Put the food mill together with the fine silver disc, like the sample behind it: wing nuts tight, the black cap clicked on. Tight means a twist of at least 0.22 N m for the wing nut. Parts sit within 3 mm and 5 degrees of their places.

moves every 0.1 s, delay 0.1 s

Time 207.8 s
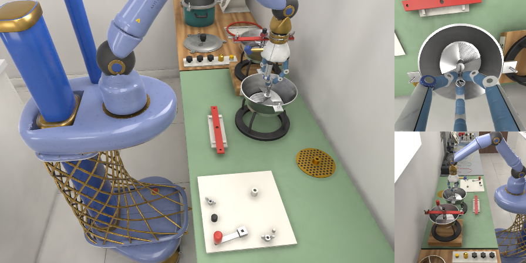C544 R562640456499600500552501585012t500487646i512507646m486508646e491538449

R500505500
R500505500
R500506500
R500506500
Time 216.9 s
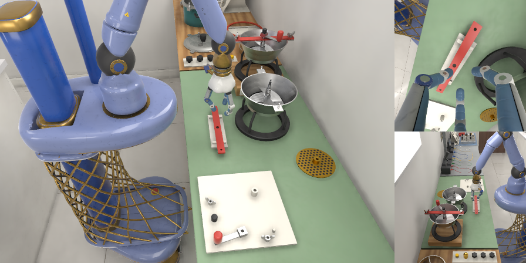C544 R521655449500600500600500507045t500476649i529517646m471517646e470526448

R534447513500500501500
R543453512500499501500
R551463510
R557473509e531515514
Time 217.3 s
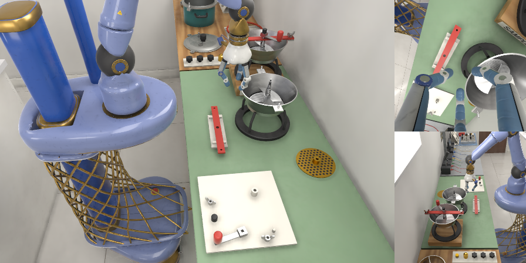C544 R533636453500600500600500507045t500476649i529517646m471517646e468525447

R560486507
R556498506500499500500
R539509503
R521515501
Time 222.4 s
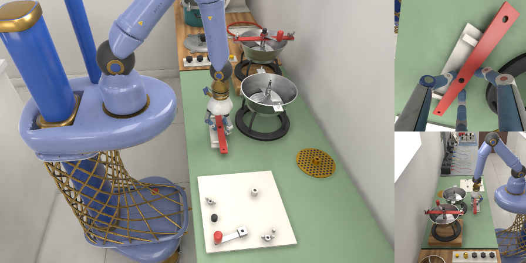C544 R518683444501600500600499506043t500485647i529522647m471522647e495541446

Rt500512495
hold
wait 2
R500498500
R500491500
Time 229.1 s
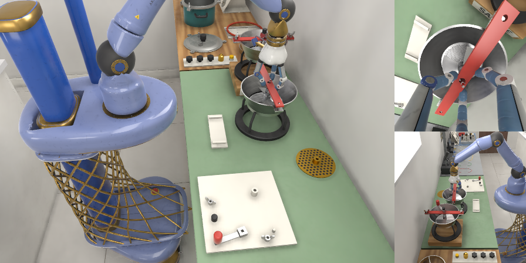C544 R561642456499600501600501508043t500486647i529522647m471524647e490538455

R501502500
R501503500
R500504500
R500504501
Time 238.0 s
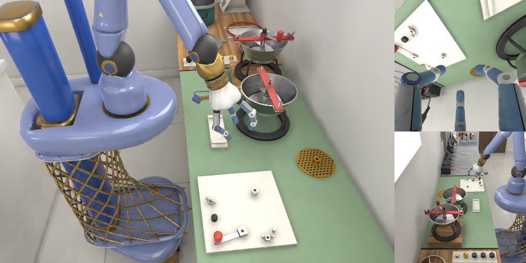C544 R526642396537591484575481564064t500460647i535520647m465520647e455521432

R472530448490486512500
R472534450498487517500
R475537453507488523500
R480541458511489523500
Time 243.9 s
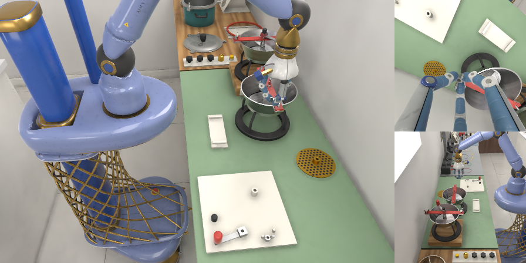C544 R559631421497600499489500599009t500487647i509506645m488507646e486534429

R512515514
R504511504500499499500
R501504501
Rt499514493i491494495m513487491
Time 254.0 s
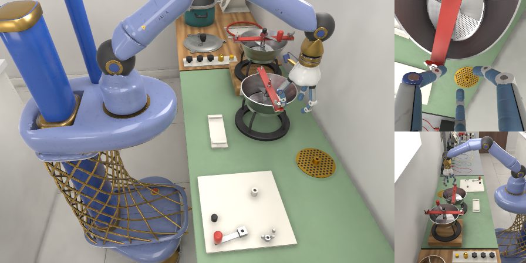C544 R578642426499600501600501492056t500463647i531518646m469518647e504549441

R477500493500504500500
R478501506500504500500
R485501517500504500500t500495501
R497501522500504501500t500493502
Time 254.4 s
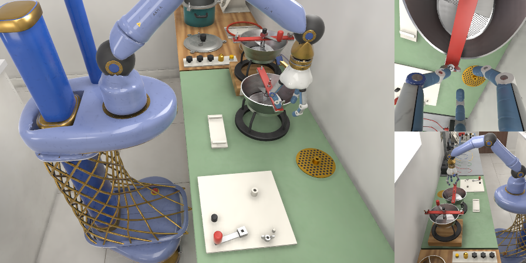C544 R570642424500600501599500485051t500471645i531518646m469518647e499544440

R509500523500504501500t500493502
R518500513500505500500t500496501
R521500500500505500500
R517500487500504500500t500502499
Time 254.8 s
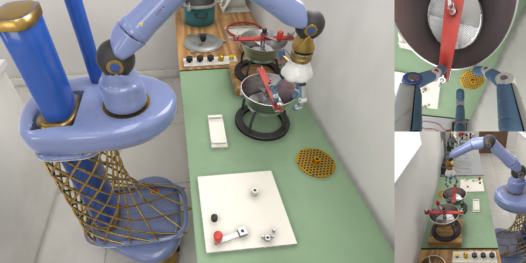C544 R574642431499600501598501479058t500460648i531518646m469518647e500546443

R510501479500504499500t500504499
R498500476500505499500t500505499
R487500479500504500500t500505499e494493497
R479500487500504500500t500504499
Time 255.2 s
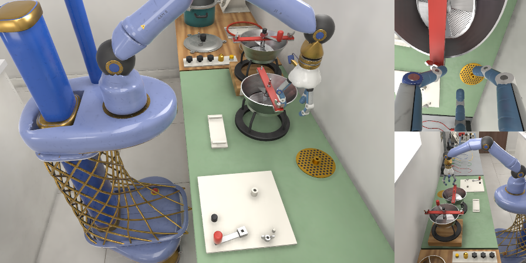C544 R576642423499600501596501471054t500465646i531518646m469518647e503548441

R476500498500504500500t500501500
R480501511500504500500t500497501
R487499519500503500500t500495502
R494489515t500494502
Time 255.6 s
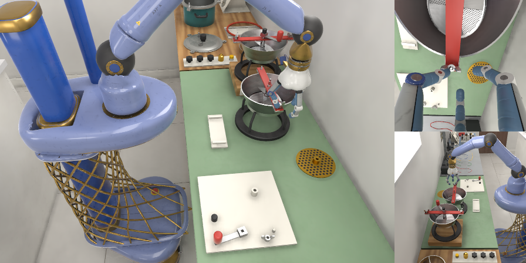C544 R569642423500600501594500466052t500469645i531518646m469518647e498544442

R498482508500501501500t500494501
R499486502
Rt500499500
Rt500501500
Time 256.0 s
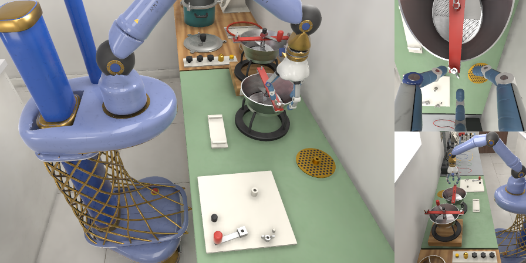C544 R568637426499600500594501465056t500463647i531518646m469518647e496541444

Rt500502500
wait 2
R499500500t500501500
R494500498500503500500t500507500i495497500m505497500
R490500497500506500500t500512500i490494500m510494500
R492500497500505500500t500513500m510494500
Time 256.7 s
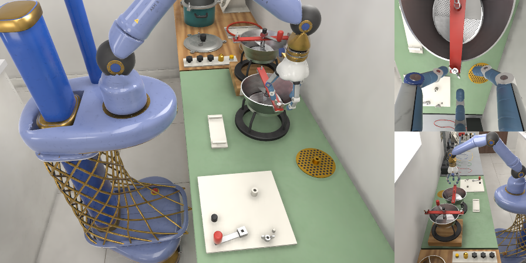C544 R567638426499600501593501463053t500466647i530517646m470518647e495541444

R497501499t500512500i490494500m510494500
R500505500500501500500t500506500i496498500m505497500
R500508500t500504500i496498500m505497500
R500510500t500502499m502499499
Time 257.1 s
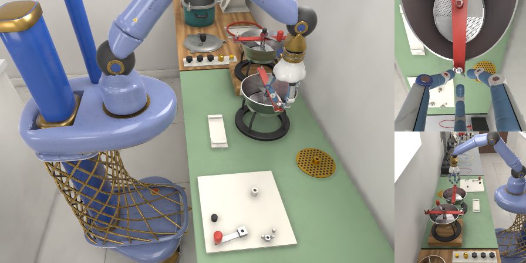C544 R565639425499600500591501459026t500481647i519511646m481511647e494540444

R500509500t500506497i494496497m507496497
R500506500t500500499i499500500m501500500
Rt500503499i496498499m504498499
Rt500504499i496498498m504498498
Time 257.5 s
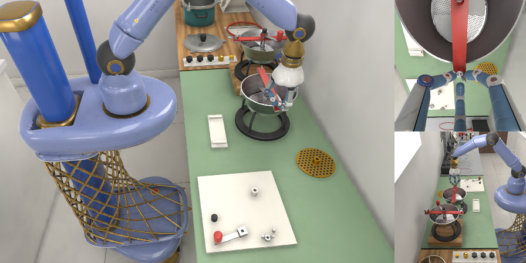C544 R565642425499600501591501459017t500484645i515509645m486508645e495541444

Rm505497498
R501500500500501500500t500497501i502501501m498501501
R500500500500506500500t500496502i503502503m496502503
R500500500500514500500t500496502i503502503
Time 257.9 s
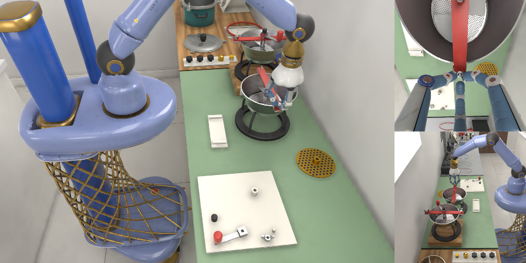C544 R565642425499600501591501459013t500485645i513508644m489507644e495541444

R498500500500523500500
R498500500500530500500
R497500501501533500500i500499500
R497500502501534500500
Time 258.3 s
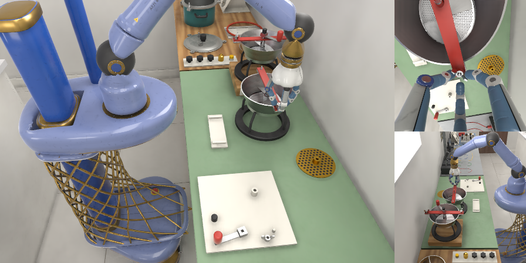C544 R565642425499600500574501433021t500481647i516510647m485509647e495541446

R498500502500534500500
R498500502500533500500i499500499
R499500503501533500500t500500499i498500499
R499500503501533500500
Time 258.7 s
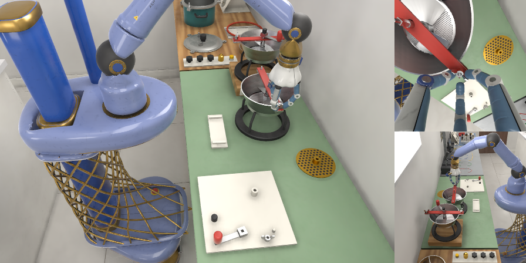C544 R563642426500600500529500404021t500481647i517509647m485509647e494541450

R499500503501534501500
R500500503500534501500
R500500503500530500500i497499499
R501500503500525500500i496499499e500504511
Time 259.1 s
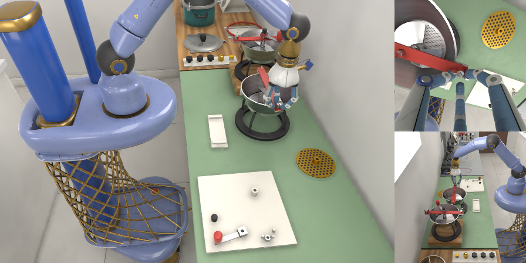C544 R562642426499600500486500401021t500482646i518509647m485509647e495542453

R501500502501522500500
R502500502501521500500t500499501i493499498
R502499501500517500500
R502499501500511500500i491499497
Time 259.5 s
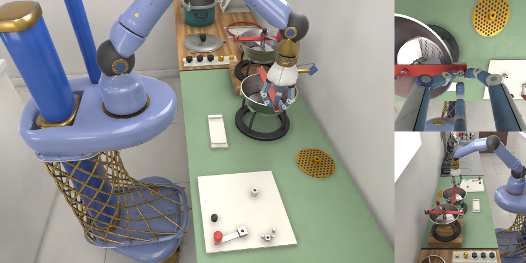C544 R562642428499600501454500411022t500483646i520509648m485509647e495543457

R502500500500508500500t500498501
R502500500500508500500i489499497
R502500500500508500500
R502500500501508500500t500497501i488499496
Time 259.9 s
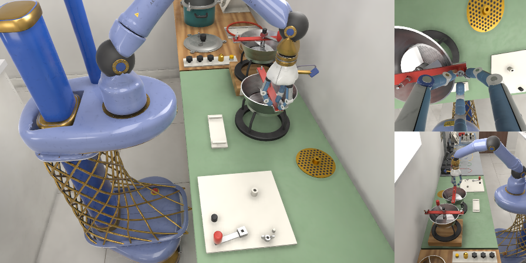C544 R562642428499600500443500418022t500483646i520509648m485509647e495544458

R502500500501508500500i487499496
R502500500500508500500i486499495
R502500500500508500500i485499495
R502500500500508500500t500496501i484499495
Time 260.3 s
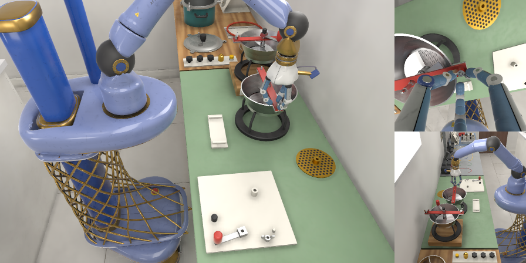C544 R562642428499600500435500424022t500483646i520509648m485509647e495544459

R500500500500500500500i483499494
Ri482499494
Ri482499493
Ri482499493
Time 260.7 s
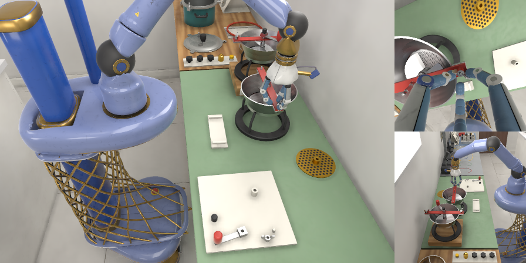C544 R562642428500600500433500426022t500482647i519509648m485509647e495544459

Ri481499493
R500500500500500500500t500495501m499501500
R500500499500493500500t500489501i486503493m494504500
R500499499500484500500t500488501i487503493
R500491499500484500500t500487501i488504493
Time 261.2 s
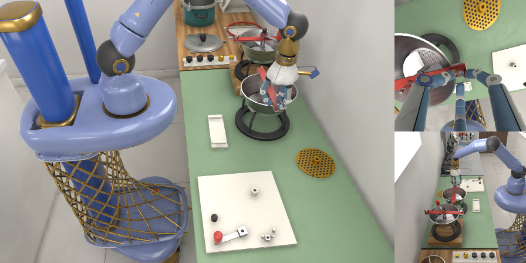C544 R562642428499600500439500421025t500479646i518510647m482511647e495544459

R499480498i490503495
R495476485499497495500t500501500i493501496m499500500
R491480465498496488500t500505500i502500500
R489490448494494479500t500506500i510499504
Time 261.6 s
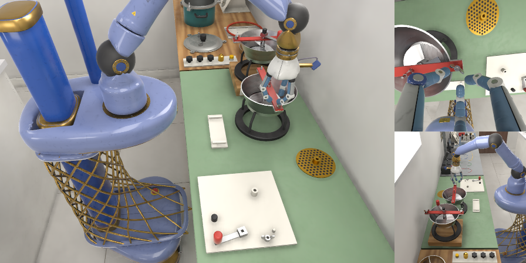C544 R561635424505600499450502414031t500470647i508513641m479512647e491540456

R487500441489492471500i512499505
R487505446487493473500
R488506457487495481500
R492507466488496487500
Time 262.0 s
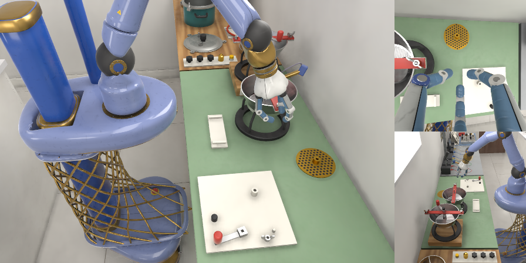C544 R557635400542590487462504408033t500475647i520512646m479512647e475528442

R494508468488496489500
R491509461488495494500
R490512454487494499500
R490515450487493503500
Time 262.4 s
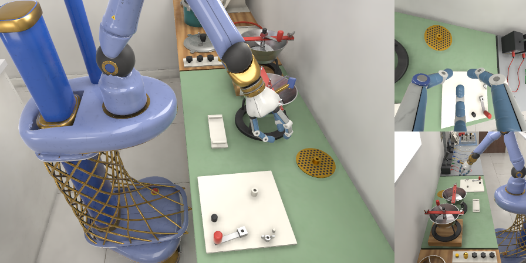C544 R554639386551583477468494405033t500475647i521512646m479512647e473527430

R490517445487493505500
R491520444489493507500
R493520451494493511500
R494518459498493514500
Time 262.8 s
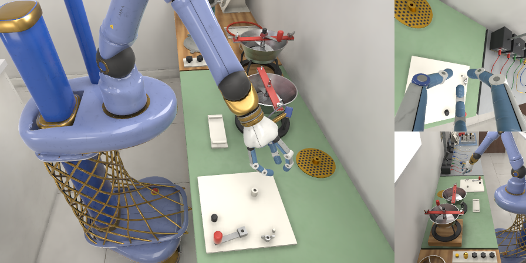C544 R550647363547583470480477405033t500475647i521512646m479512647e475531413

R496520460504493518500
R496527452511492525500
R496534449515491530500
R495540456515492527500
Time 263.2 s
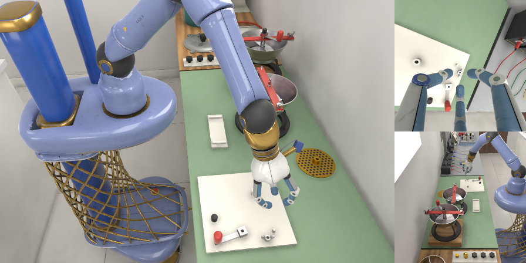C544 R546657345522596484498484401033t500475647i521512646m479512647e493544412

R495539470512494518500
R496533484507496509500
R499522495
R501509500
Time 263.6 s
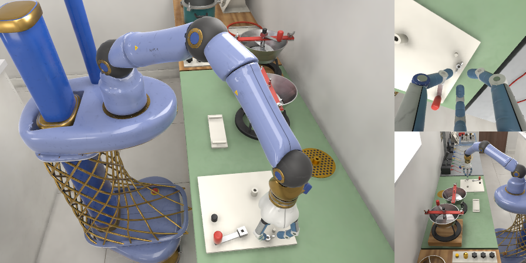C544 R544673335499600500508500400033t500475647i521512646m479512647e505570396

R501502500500500499500
hold
hold
hold
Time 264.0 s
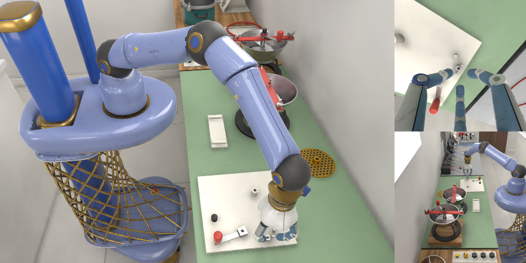C544 R544674334500600500508500400033t500475647i521512646m479512647e505572395

hold
R502506502500502501500
R503513503500504501500
R502517503
R501516502500502500500
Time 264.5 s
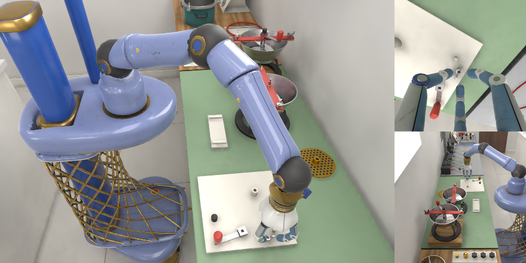C544 R545678335499600500504500400033t500475647i521512646m479512647e506574396

R500515501
R500513500
R499508500
hold
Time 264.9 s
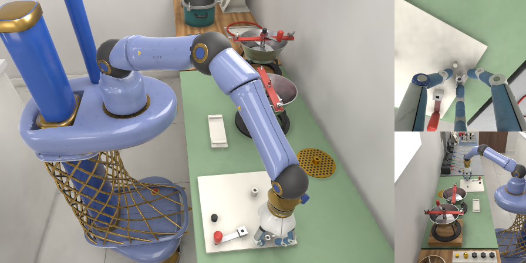C544 R544684336499600500503500400033t500475647i521512646m479512647e508578395

hold
hold
Rt500504500i498499500m503498500
Rt500506499i496498500m505497499
Rt500506499i496497500
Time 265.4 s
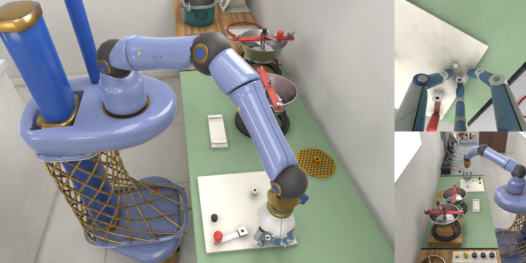C544 R544684336499600500503500400030t500477647i520512646m480511647e508578395

Rt500506500i496497500m505497500
Ri496497500m504498500
Rt500504500i496498500m504498500
Rt500505500i496498500m504498500
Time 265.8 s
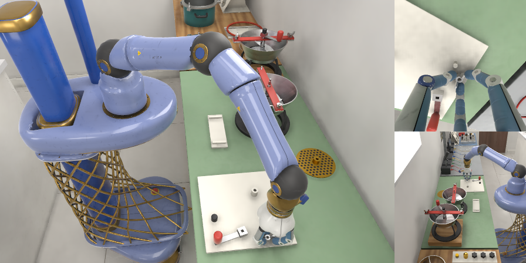C544 R544684336499600500503500400018t500484647i515509647m485508647e508578395

Rt500505500i496498500m504498500
Rt500500499i495497500m500499500
Rt500503498i496497498m504497498
Rt500508495i492495494m510493494
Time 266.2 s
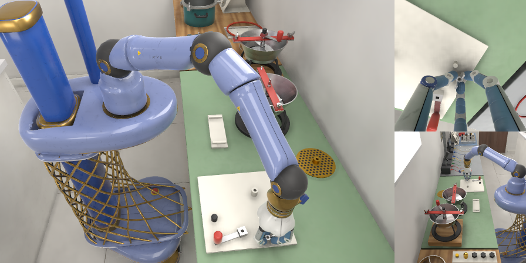C544 R544684336499600500503500400013t500485647i512507647m487508647e508578395

Rt500513494i489493492m515491491
Rt500512495i492494495m512491493
Rt500509496i495496497m509492494
R500499500
